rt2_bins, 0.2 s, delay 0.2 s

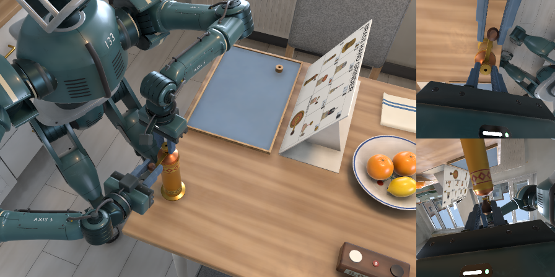R 414 -51 971, -30 93 -21, -95 -31 0, 25. L 394 12 985, 0 0 -100, -97 -24 0, 25. Base. Camera 911 -320 1843, -43 40 -81, 68 73 0

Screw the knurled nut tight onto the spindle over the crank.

0 128 128 128 128 128 128 197 128 128 127 128 128 37 222 128 128 128
